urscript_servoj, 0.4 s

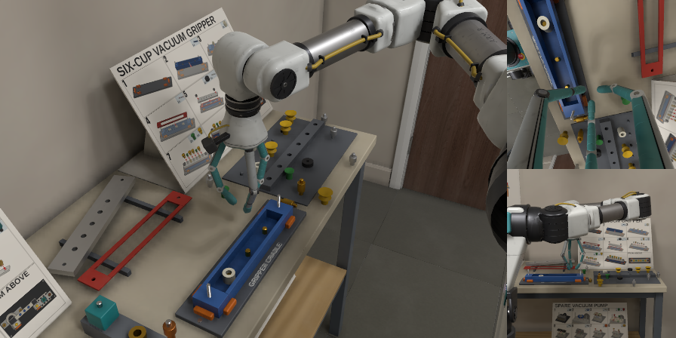R joints 110 60 -103 127 92 -84 110, 519 -241 57, 3 0 -100, 72 -69 2, 27, tips 0 -20 199, 17 10 200, -17 10 200. Torso joints 255. Base. Camera 149 383 659, 39 -71 -59, -88 -47 -2
servoj([1.9188, 1.0470, -1.8015, 2.2144, 1.6053, -1.4668, 1.9177])
rq_move(216)
set_thumb([0.000, -0.020, 0.199])
set_index([0.017, 0.010, 0.200])
set_middle([-0.017, 0.010, 0.200])
set_torso([0.255])
set_base([0.000, 0.000, 0.0000])

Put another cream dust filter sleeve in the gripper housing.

servoj([1.9255, 1.1455, -1.8261, 2.0205, 1.6189, -1.4888, 1.7800])
rq_move(215)
set_thumb([0.000, -0.019, 0.199])
set_middle([-0.018, 0.010, 0.200])
set_torso([0.256])
